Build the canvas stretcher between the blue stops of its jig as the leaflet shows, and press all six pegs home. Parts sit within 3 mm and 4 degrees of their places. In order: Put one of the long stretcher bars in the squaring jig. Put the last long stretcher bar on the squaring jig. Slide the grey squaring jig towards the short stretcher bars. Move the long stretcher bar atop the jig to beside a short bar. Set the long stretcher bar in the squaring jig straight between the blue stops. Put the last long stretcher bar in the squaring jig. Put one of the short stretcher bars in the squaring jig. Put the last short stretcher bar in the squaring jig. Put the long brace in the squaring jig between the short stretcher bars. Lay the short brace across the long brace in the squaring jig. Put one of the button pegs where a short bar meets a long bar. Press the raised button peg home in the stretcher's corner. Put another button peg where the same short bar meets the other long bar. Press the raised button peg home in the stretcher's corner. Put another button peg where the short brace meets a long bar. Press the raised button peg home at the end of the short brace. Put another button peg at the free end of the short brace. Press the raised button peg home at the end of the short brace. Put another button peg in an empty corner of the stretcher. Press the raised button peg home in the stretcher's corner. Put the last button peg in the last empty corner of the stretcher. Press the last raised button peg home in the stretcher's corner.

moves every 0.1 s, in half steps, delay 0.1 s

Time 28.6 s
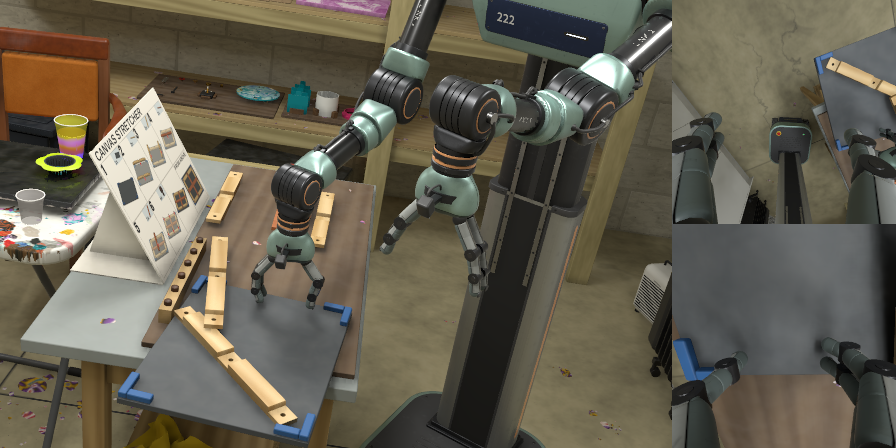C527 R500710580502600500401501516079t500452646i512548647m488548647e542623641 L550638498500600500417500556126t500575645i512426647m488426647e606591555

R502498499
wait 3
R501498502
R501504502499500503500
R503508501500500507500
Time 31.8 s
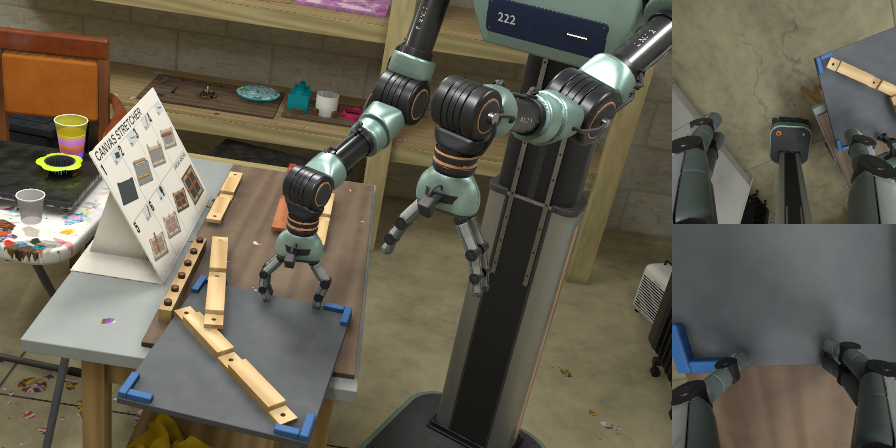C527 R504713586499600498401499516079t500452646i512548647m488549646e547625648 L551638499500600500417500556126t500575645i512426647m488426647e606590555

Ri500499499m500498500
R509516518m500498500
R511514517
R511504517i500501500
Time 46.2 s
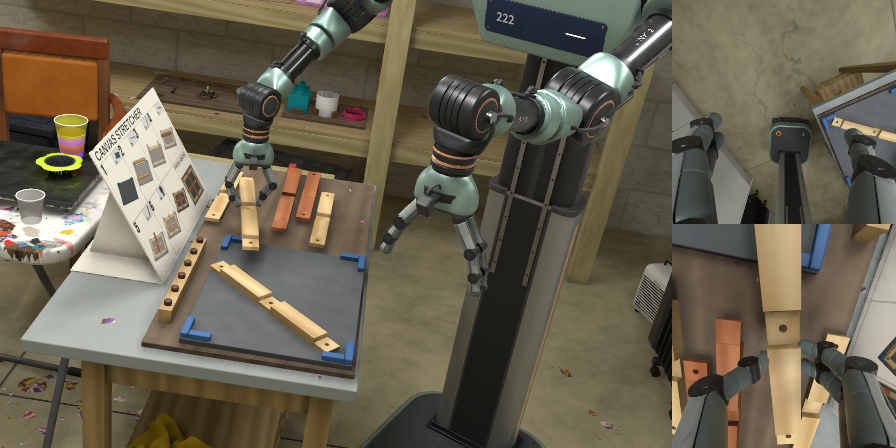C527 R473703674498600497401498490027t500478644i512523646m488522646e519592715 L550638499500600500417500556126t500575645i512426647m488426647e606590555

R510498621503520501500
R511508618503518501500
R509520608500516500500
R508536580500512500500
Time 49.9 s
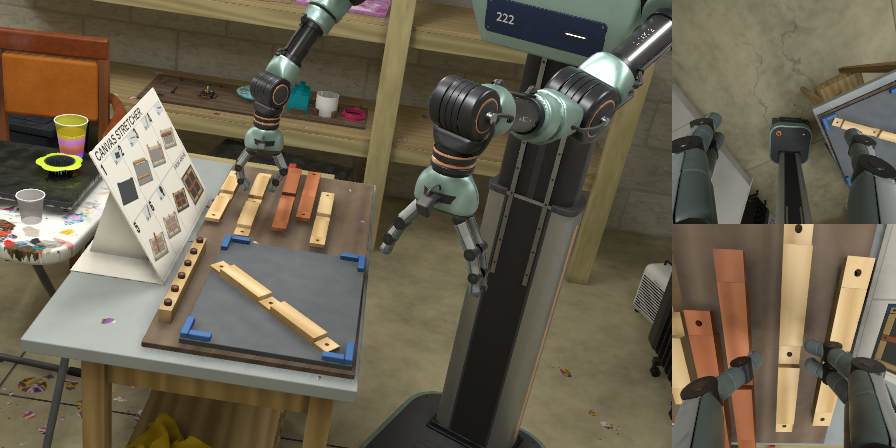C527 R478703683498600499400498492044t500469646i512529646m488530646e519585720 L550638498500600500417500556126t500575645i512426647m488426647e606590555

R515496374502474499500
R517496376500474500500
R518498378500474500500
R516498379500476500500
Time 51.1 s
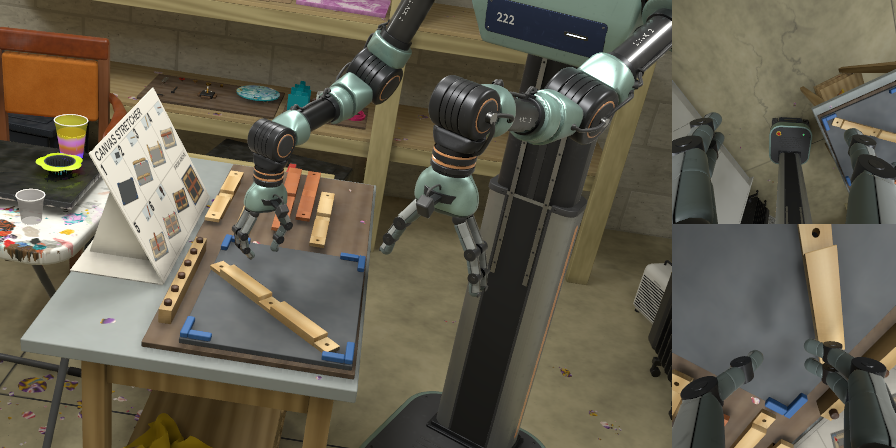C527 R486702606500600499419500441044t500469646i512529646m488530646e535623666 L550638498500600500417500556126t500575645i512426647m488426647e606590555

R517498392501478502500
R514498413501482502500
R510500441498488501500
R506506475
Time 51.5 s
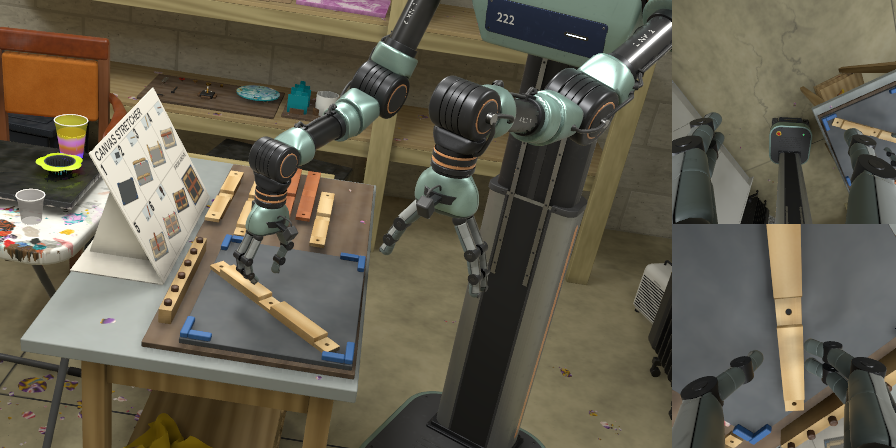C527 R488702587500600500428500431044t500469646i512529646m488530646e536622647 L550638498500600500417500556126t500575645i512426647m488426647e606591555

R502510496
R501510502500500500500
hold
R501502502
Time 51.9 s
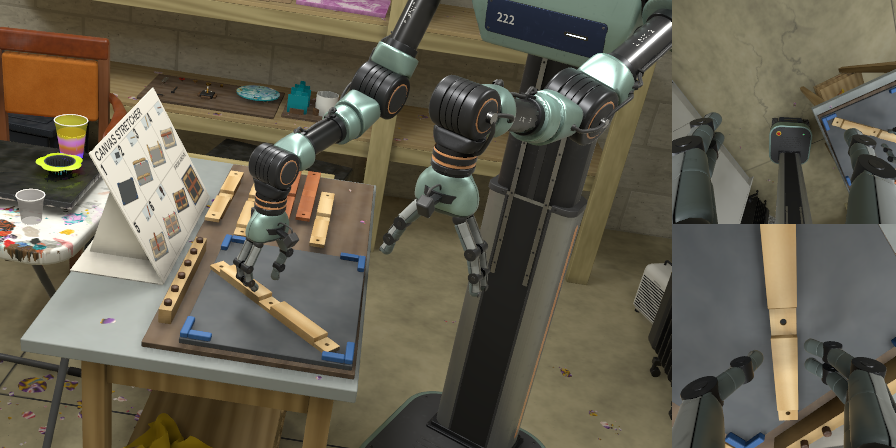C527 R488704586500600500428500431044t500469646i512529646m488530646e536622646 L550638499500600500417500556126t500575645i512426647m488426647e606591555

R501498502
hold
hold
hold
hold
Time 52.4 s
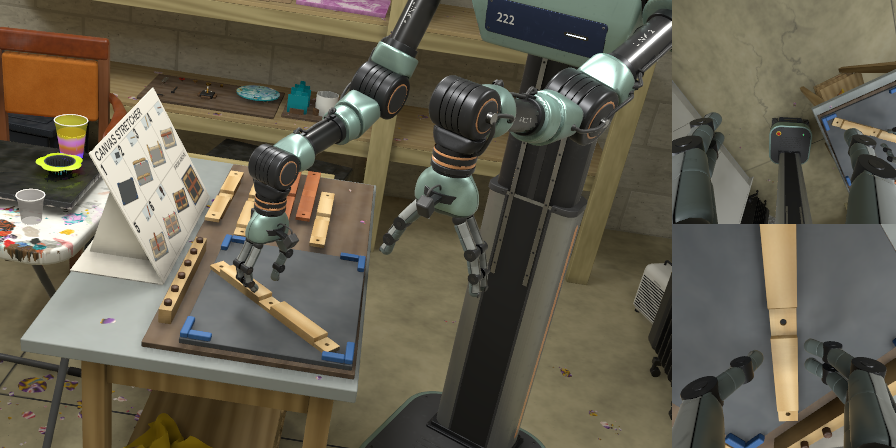C527 R488704586500600500428500431044t500469646i512529646m488530646e536622646 L550638499500600500417500556126t500575645i512426647m488426647e606590555

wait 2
R501508502
R501520502
R501526502
R501526502t500505500i500497501m500496501
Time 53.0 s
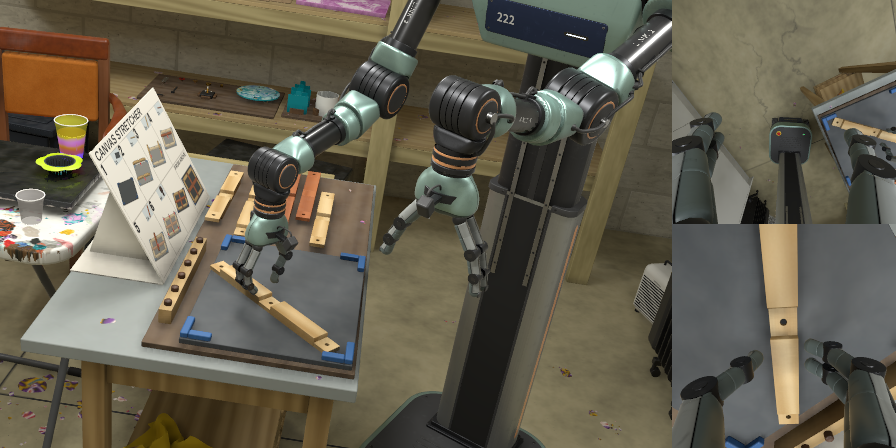C527 R488708586500600500428500431044t500469646i512529646m488530646e535621644 L550638499500600500417500556126t500575645i512426647m488426647e606591555

R503520501t500513500i500489501m500489501
R503512501i500489500m500488500
Rt500502499i500498499m500498499
Rt500512495i500492497m500492497
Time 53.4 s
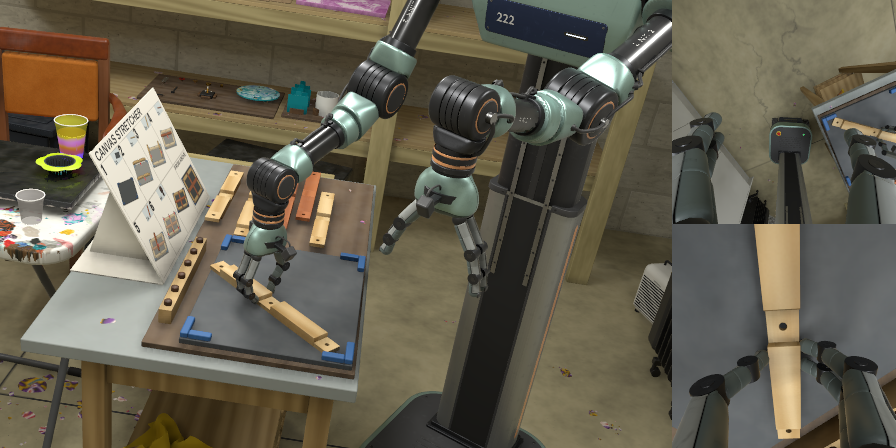C527 R488711586500600500428500431030t500476647i512523647m488523647e534621643 L550638498500600500417500556126t500575645i512426647m488426647e606590555

Rt500525488i500483493m500483493
Rt500532483i500475490m500476490
R503488501t500530485
R503474501t500530485i500475490m500475490
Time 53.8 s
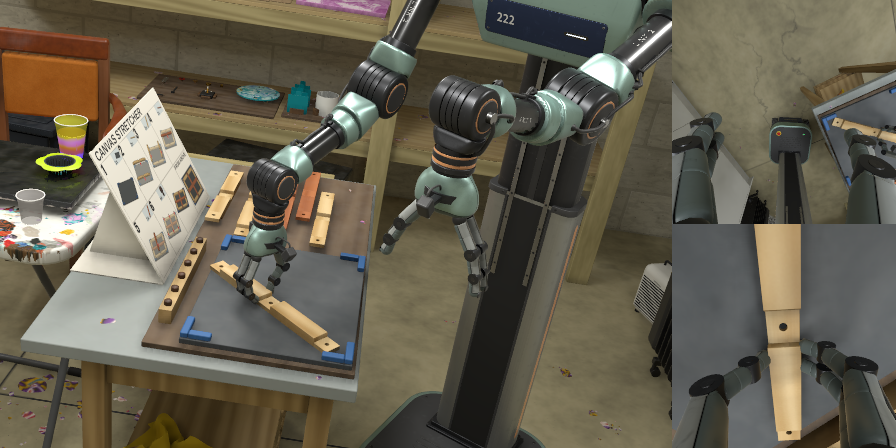C527 R488712586500600500428500431027t500479644i512523646m488523646e535621643 L550638498500600500417500556126t500575645i512426647m488426647e606591555

R501450502
R502436503
R502452503
R503478501
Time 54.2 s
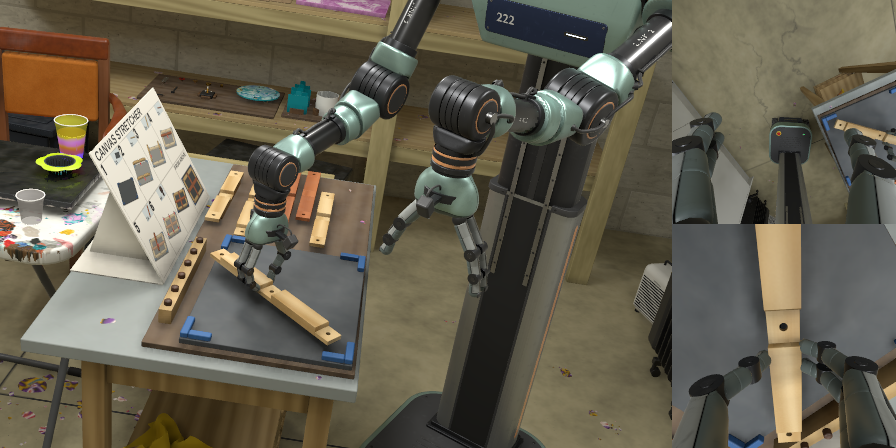C527 R488702586500600500428500431027t500479644i512523646m488523646e536622647 L550638498500600500417500556126t500575645i512426647m488426647e606591555

R503496501500500500500
hold
hold
hold
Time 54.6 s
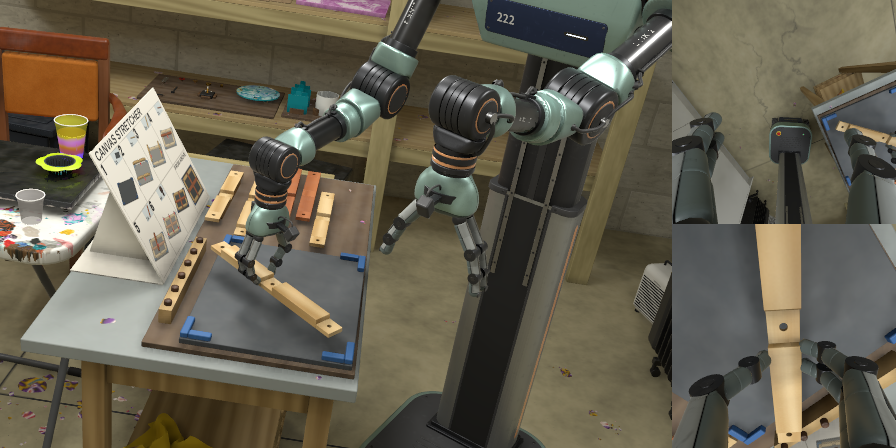C527 R488701587500600500428500431027t500479644i512523646m488523646e536622647 L550638498500600500417500556126t500575645i512426647m488426647e606590555

hold
R523496507500512500500
R545496512498526501500
R573498518498540501500
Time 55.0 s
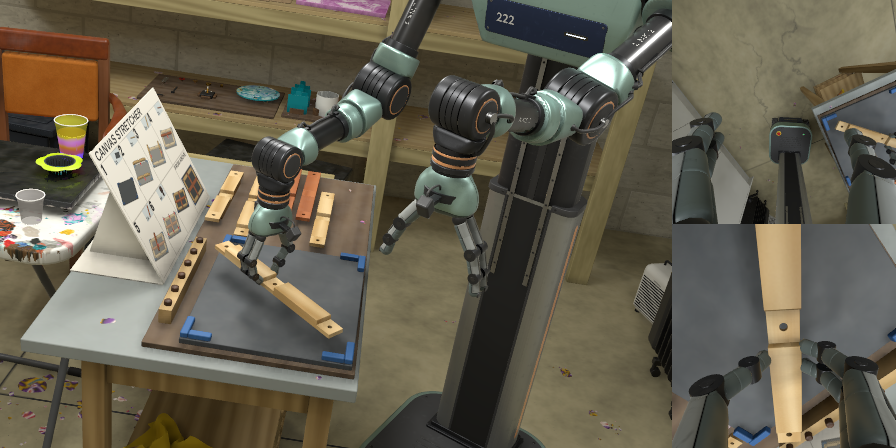C527 R492701587500600499422499437027t500479644i512523646m488523646e539624650 L550638498500600500417500556126t500575645i512426647m488426647e606591555

R591496525498550501500
R604498529498558501500
R606498530498560501500
R604500529498558501500
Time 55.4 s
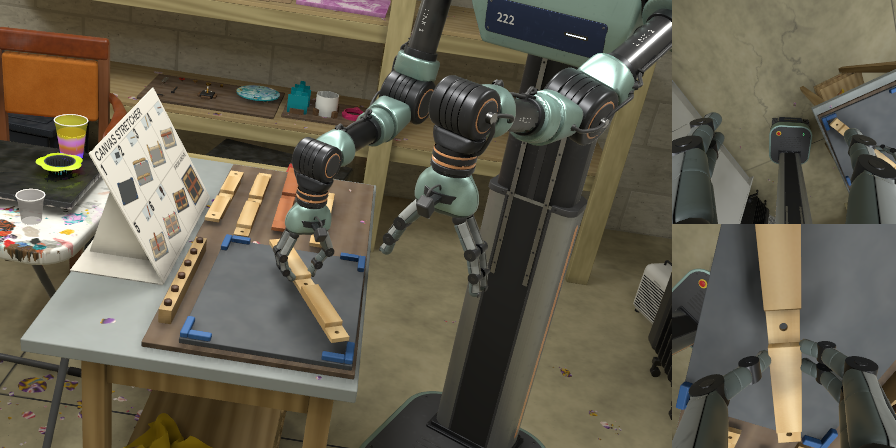C527 R512701593498600499404498471027t500479644i512523646m488523646e557628659 L550638499500600500417500556126t500575645i512426647m488426647e606590555

R600502527498556501500
R583508523498548501500
R562514515498536501500
R534518509500520500500
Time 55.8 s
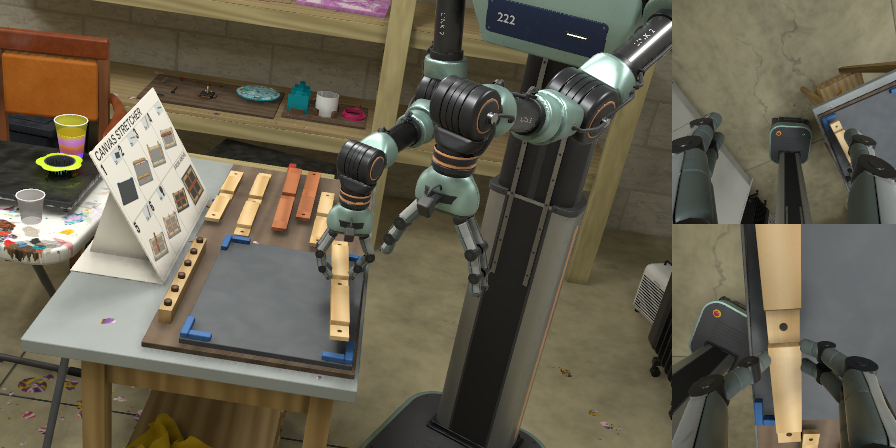C527 R529703597497600498400497505027t500479644i512523646m488523646e574627663 L551638498500600500417500556126t500575645i512426647m488426647e606590555

R512516504
R500512500
R498508501
hold
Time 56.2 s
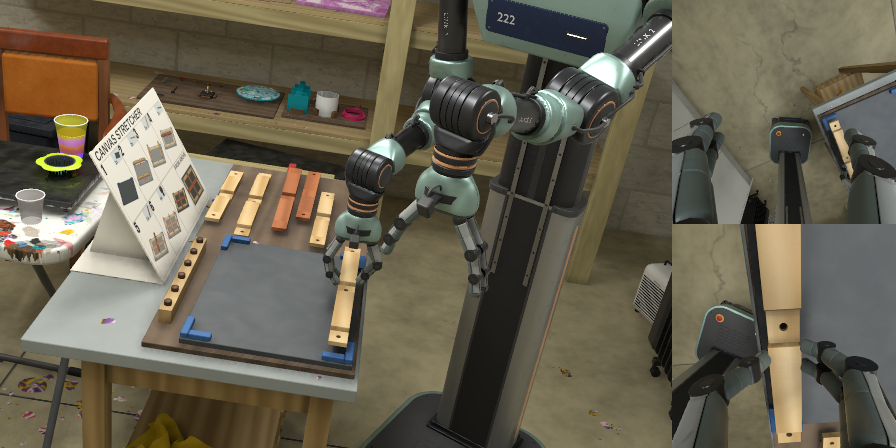C527 R530706597497600499400497508027t500479644i512523646m488523646e574627663 L550638498500600500417500556126t500575645i512426647m488426647e606590555

R502500503
hold
hold
hold
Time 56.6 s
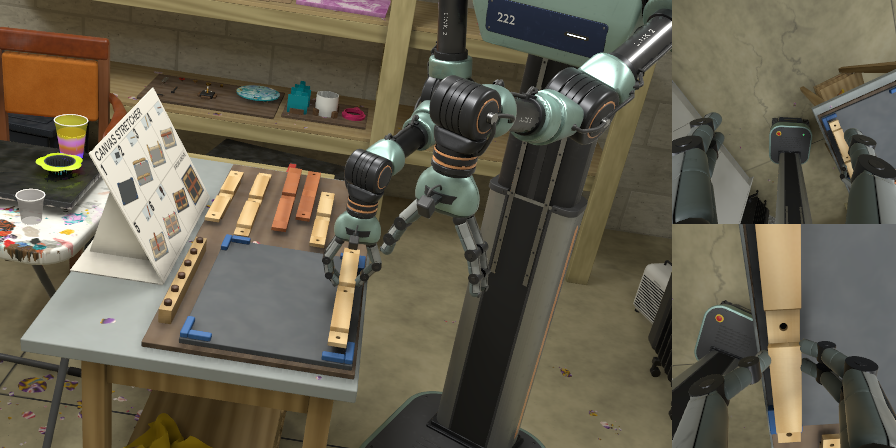C527 R530706598497600499400497508027t500479644i512523646m488523646e574627663 L551638498500600500417500556126t500575645i512426647m488426647e606590555

R500504500
R500508500499500503500
R503510501
R503510501
R501510502t500529486i500474490
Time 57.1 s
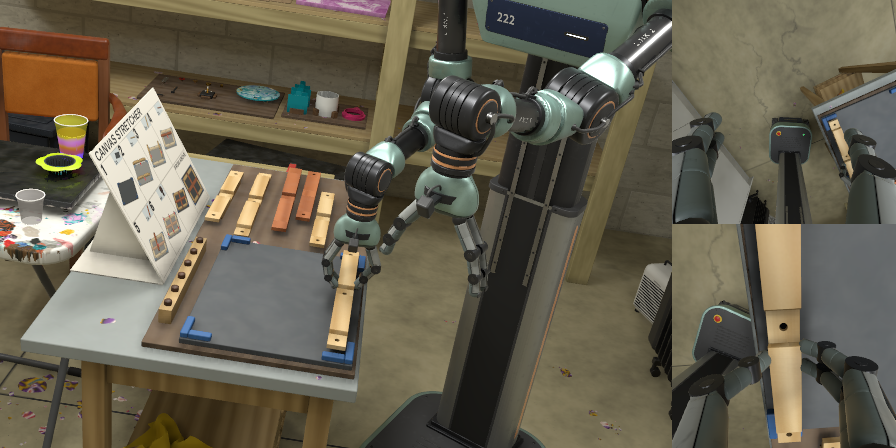C527 R530708597496600498400496508027t500479644i512523646m488523646e574627663 L550638498500600500417500556126t500575645i512426647m488426647e606590555

R501510502
R501510502
R501510502
R501510502
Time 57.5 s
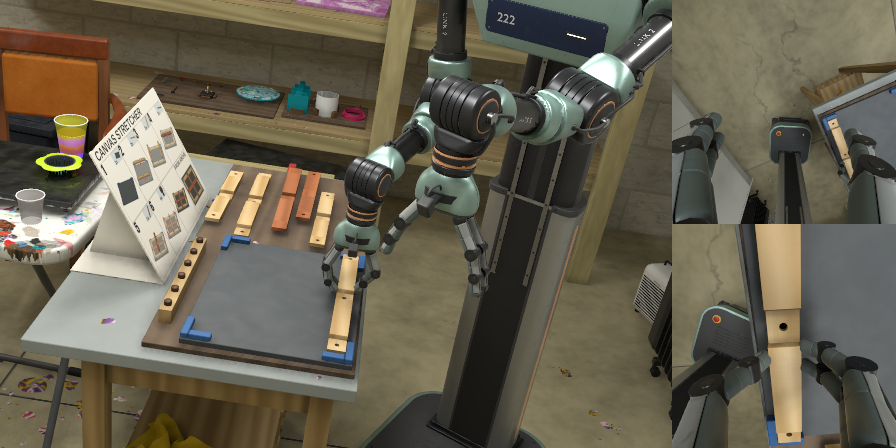C527 R530711598496600498400496508027t500479644i512523646m488523646e573627662 L550638498500600500417500556126t500575645i512426647m488426647e606590555

R502508499
R502508499
R502510499
R501498502
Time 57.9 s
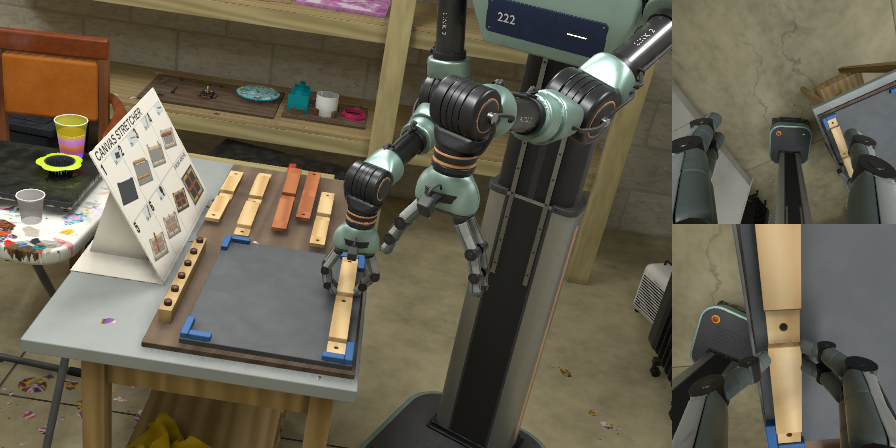C527 R530712598496600498400496508027t500479644i512523646m488523646e573627662 L551638499500600500417500556126t500575645i512426647m488426647e606590555

hold
hold
R502498499
hold
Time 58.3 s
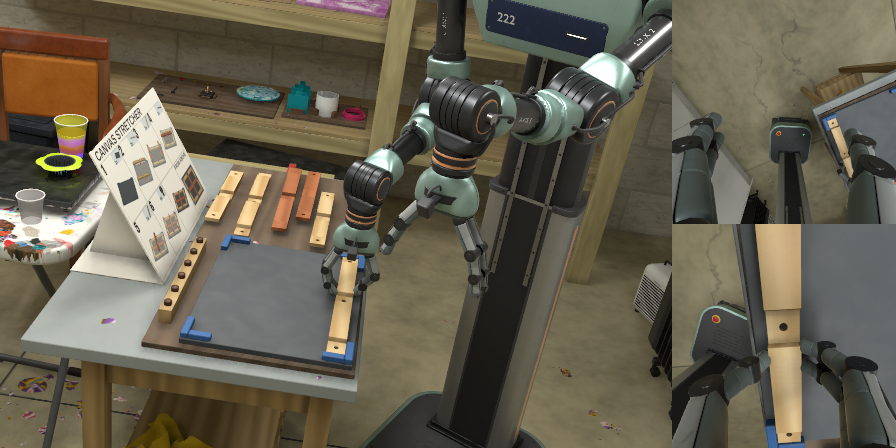C527 R530712598496600499400496508027t500479644i512523646m488523646e573627662 L550638498500600500417500556126t500575645i512426647m488426647e606590555

hold
R501500502t500521492i500481494m500482494
Rt500506498i500494499m500494499
Rt500499500i500501500m500501500
R503498501t500498500i500502500m500502500
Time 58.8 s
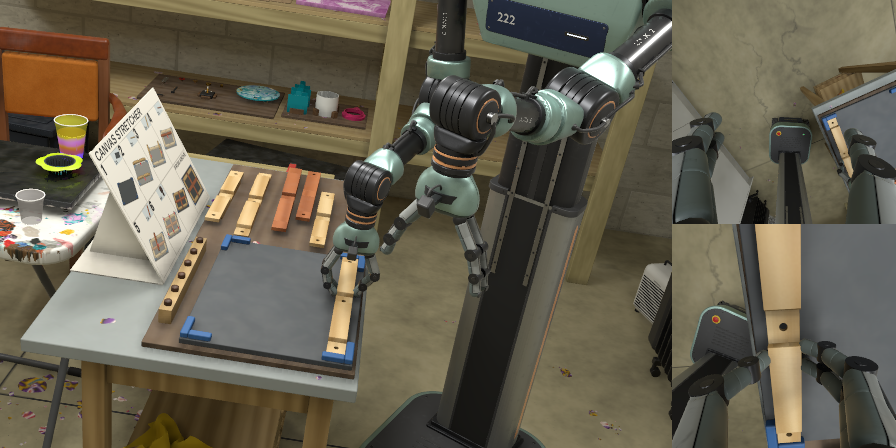C527 R530712597496600498400496508030t500477644i512524647m488524646e573627662 L551638498500600500417500556126t500575645i512426647m488426647e606590555

R503490501t500497500i500503500m500503500
R501480502t500497500i500503500m500503500
R501464502
R500454507t500497500
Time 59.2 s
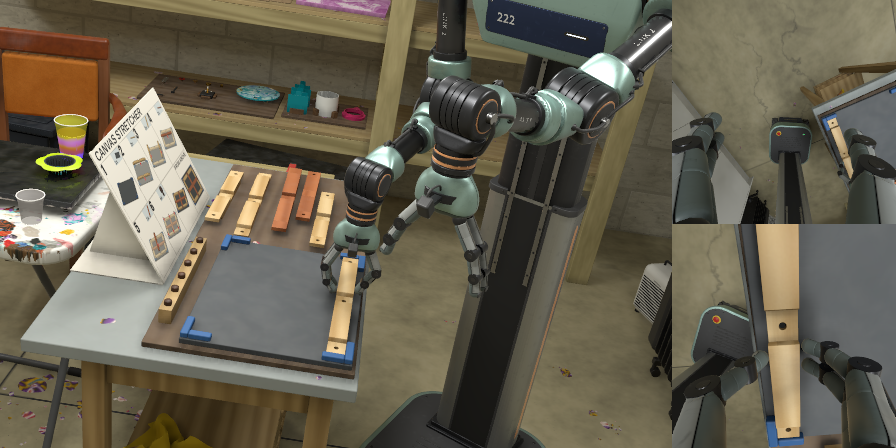C527 R530708597496600498400496508036t500474645i512528647m488528646e574627663 L550638498500600500417500556126t500575645i512426647m488426647e606590555

R485460533i500501500m500501500
R468476565t500497501
R453492594501500497500i500501500m500501500
R442496607
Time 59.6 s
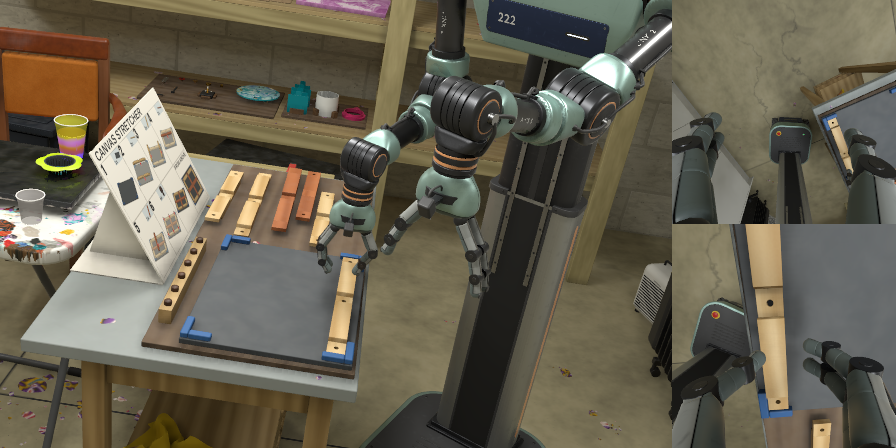C527 R525703609496600498400496508040t500471645i512528647m488528647e570626675 L551638498500600500417500556126t500575645i512426647m488426647e606590555

R439498614
R443498609
R444500611
R446500610502498499500
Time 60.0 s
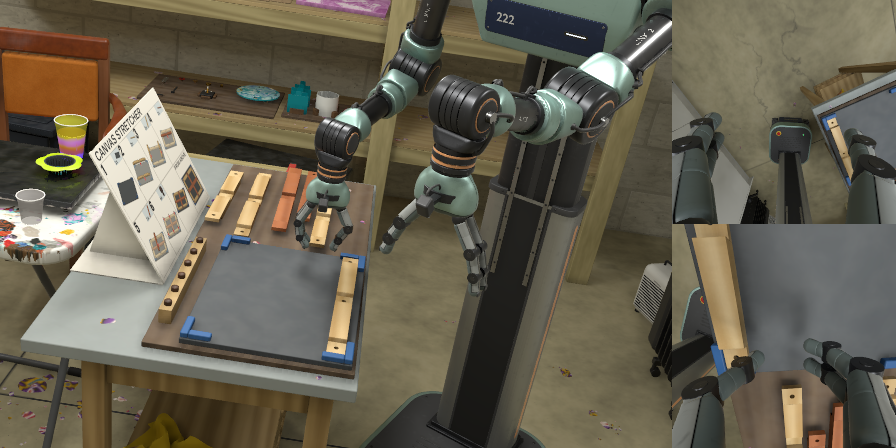C527 R512703632497600498400497508041t500470646i512529647m488529647e553620697 L550638499500600500417500556126t500575645i512426647m488426647e606590555

R444500611
R443500609
R443500609499500498500
R443498612
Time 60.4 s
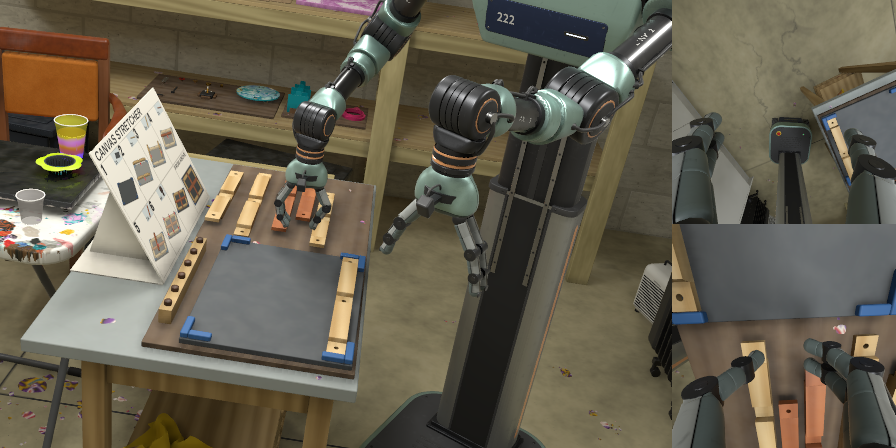C527 R500703655498600499400498507041t500470646i512529647m488529647e536604714 L550638499500600500417500556126t500575645i512426647m488426647e606590555

R444496611
R446496610502500499500
R444498611
R444498611
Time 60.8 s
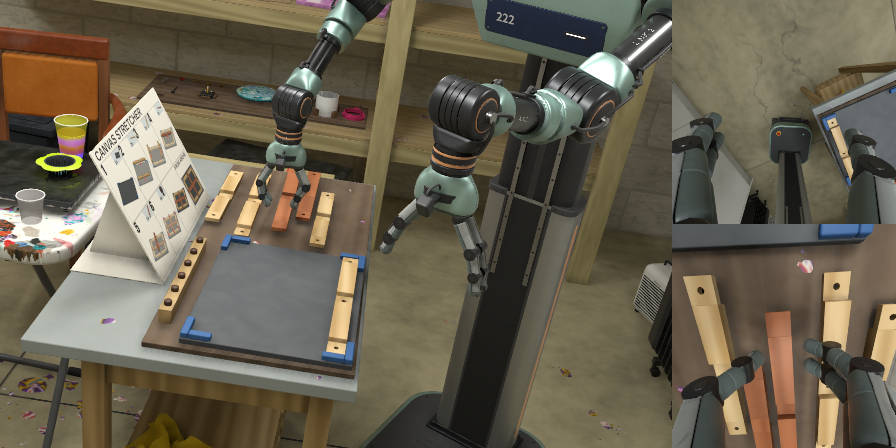C527 R488703677499600499400499507041t500470646i512529647m488529647e523587721 L550638499500600500417500556126t500575645i512426647m488426647e606590555

R445498612
R447500607500498500500
R457508586
R469514567
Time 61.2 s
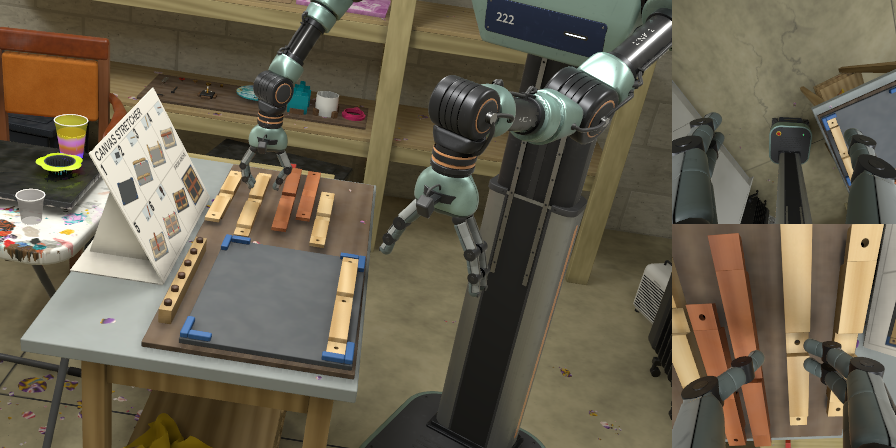C527 R477704699500600499400500506041t500470646i512529647m488529647e518580722 L550638499500600500417500556126t500575645i512426647m488426647e606590555

R485516536
R496514512
R503512501
R504508500
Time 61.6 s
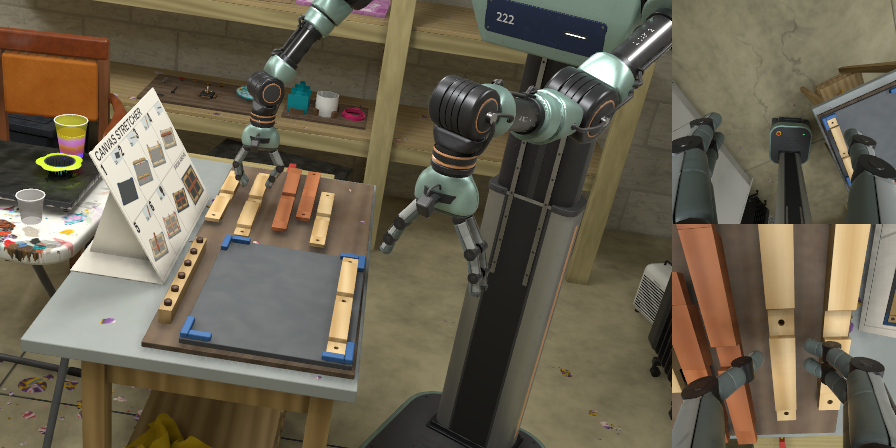C527 R475707703500600499400500507041t500470646i512529647m488529647e520585721 L550638499500600500417500556126t500575645i512426647m488426647e606590555

hold
hold
hold
R502508503502500499500
R503520505
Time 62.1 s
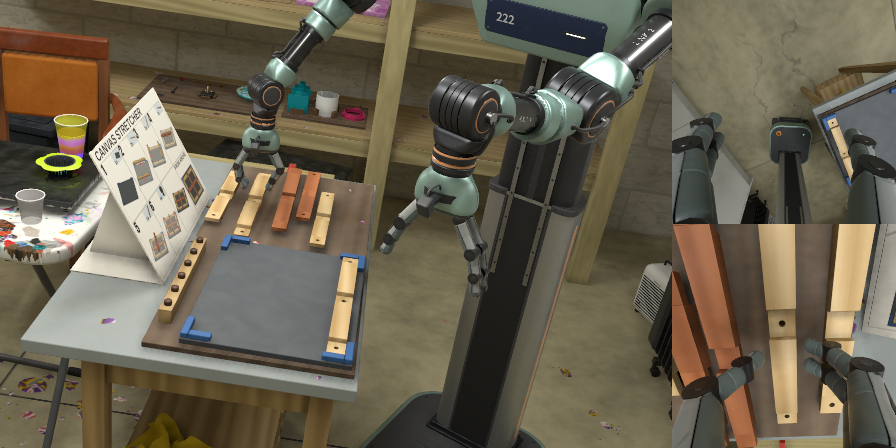C527 R475708703500600499400500506041t500470646i512529647m488529647e521587720 L550638499500600500417500556126t500575645i512426647m488426647e606590555

R505528504502502499500
R504528502t500504500i500496500m500496500
R503522501t500512500i500488500m500488500
R503512501t500512500i500488500m500488500
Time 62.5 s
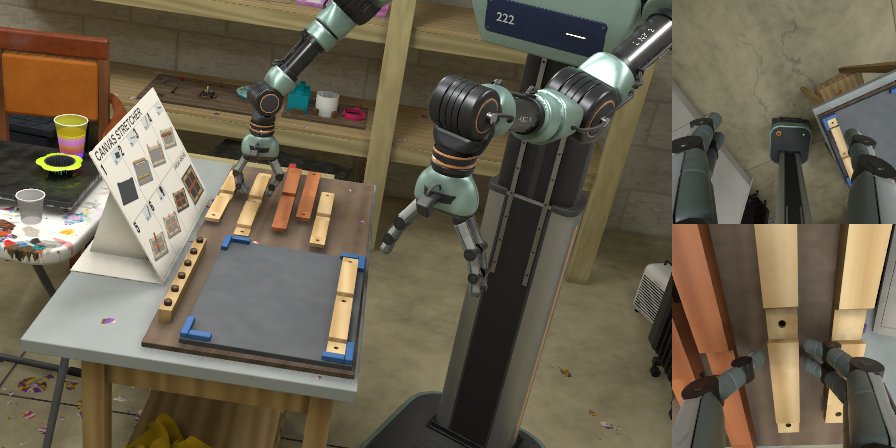C527 R475714704501600500400501507038t500472646i512527647m488527647e523594716 L550638499500600500417500556126t500575645i512426647m488426647e606590555

R504504502t500503499i500498499m500498499
Rt500514494i500491496m500491496
Rt500526487i500481492m500482492
R503498501t500530485i500476491m500476491
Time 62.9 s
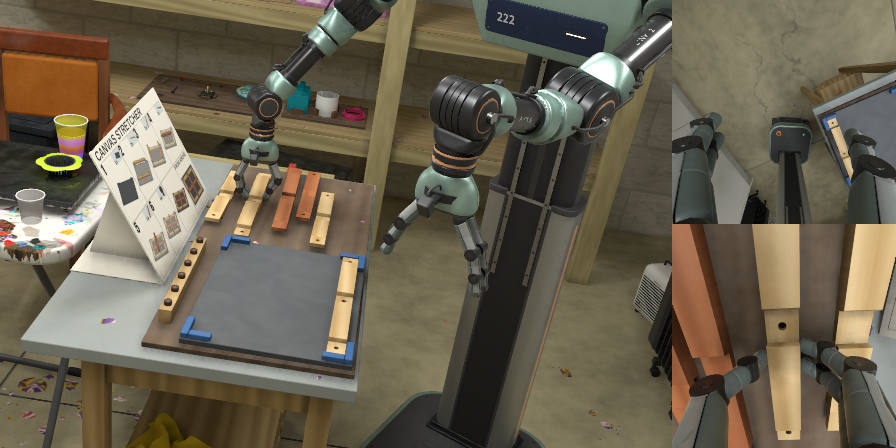C527 R475715704500600500400500507029t500477645i512523646m488523646e524595716 L550638499500600500417500556126t500575645i512426647m488426647e606590555

R503488501i500477491m500477491
R500474500t500530485i500475490m500475490
R500450500
R502436499
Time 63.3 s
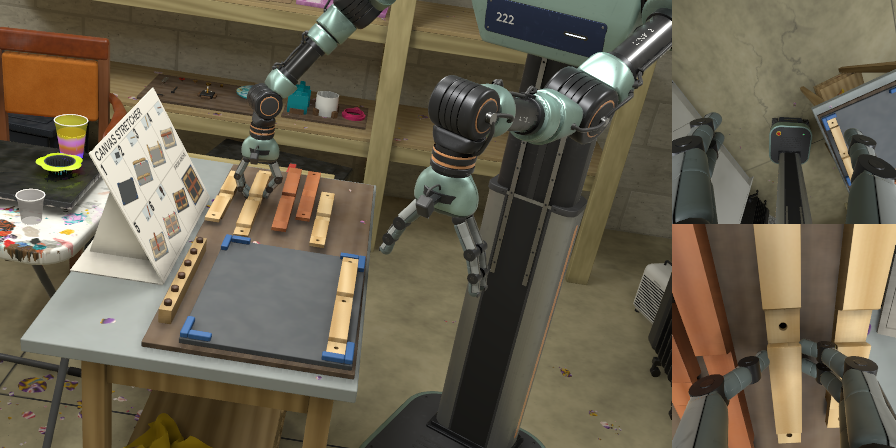C527 R475712704500600501400500507027t500478644i512523646m488523646e522590719 L550638499500600500417500556126t500575645i512426647m488426647e606590555

R505452497
R506480498
hold
R501496502
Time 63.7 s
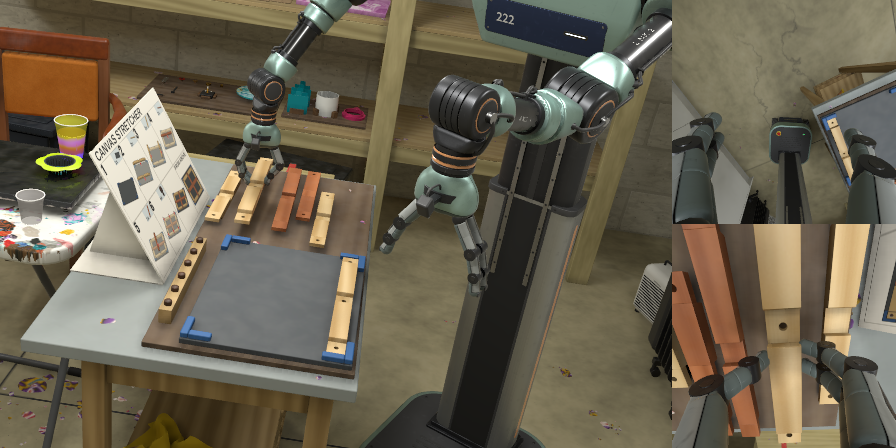C527 R475705703500600501400500507027t500478644i512523646m488523646e518582722 L550638499500600500417500556126t500575645i512426647m488426647e606590555

R501494497
R500484481
R500474460
R501476426
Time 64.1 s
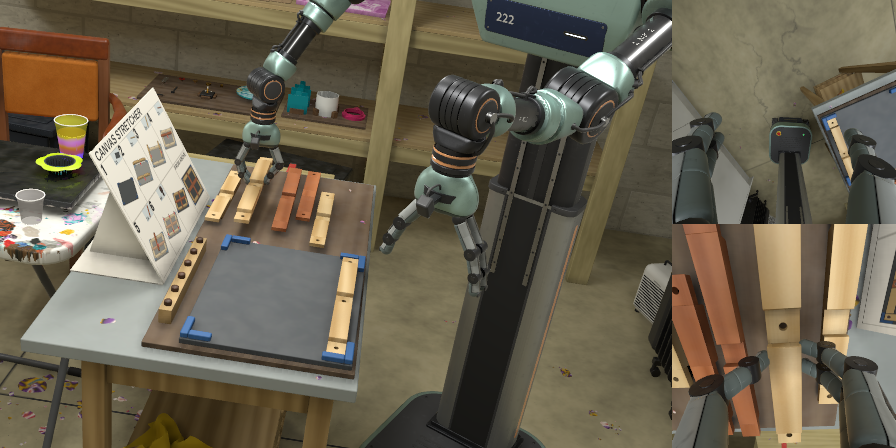C527 R475703701500600501400500507027t500478644i512523646m488523646e516579721 L550638499500600500417500556126t500575645i512426647m488426647e606590555

R499486397498500501500
R495492380
R494494378
R494496378
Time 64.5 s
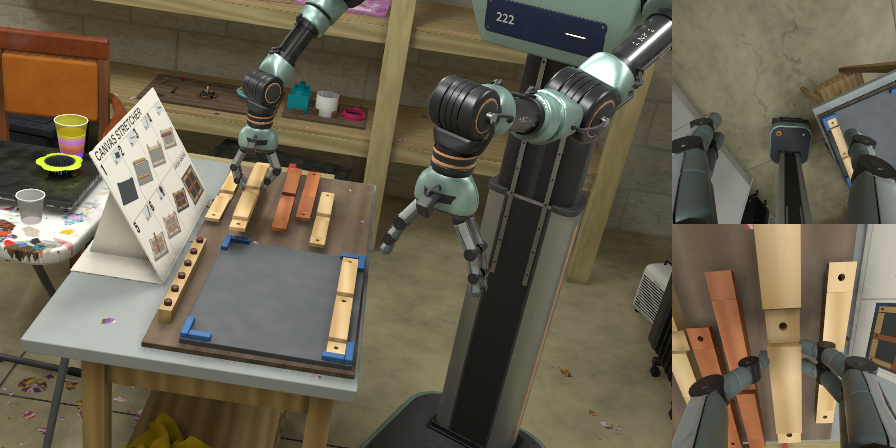C527 R474701680500600500400500507027t500478644i512523646m488523646e517589716 L550638498500600500417500556126t500575645i512426647m488426647e606590555

R496498377499500503500
R495498376
R496498377
R496498377498502501500
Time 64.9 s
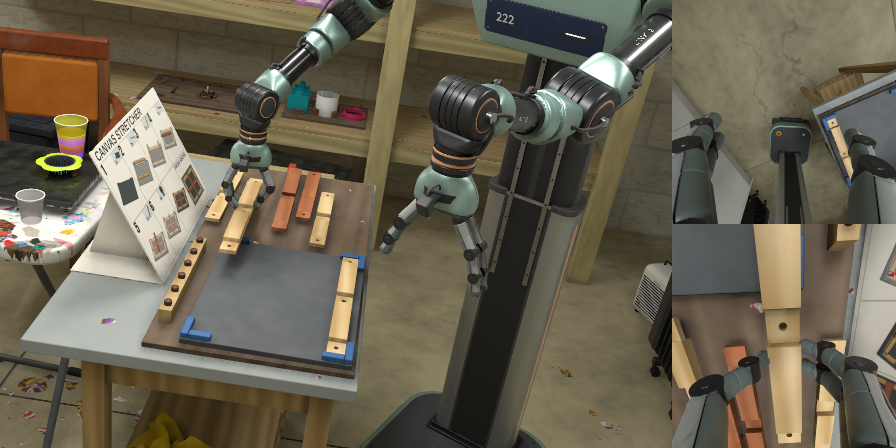C527 R472701654499600500400499507027t500478644i512523646m488523646e521606702 L550638499500600500417500556126t500575645i512426647m488426647e606590555

R496498377
R496496377
R496496377
R497496379499500503500
